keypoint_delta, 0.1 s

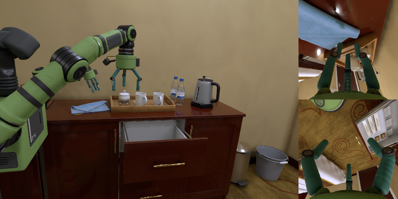R -94 177 801, 0 100 0, -22 0 98, 102. L -379 314 1364, 36 92 13, -29 -2 96, 36. Camera 659, 1 26 96, 100 -5 0

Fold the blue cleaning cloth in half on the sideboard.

R500500499500500501500499501 L519503445432504519458516532
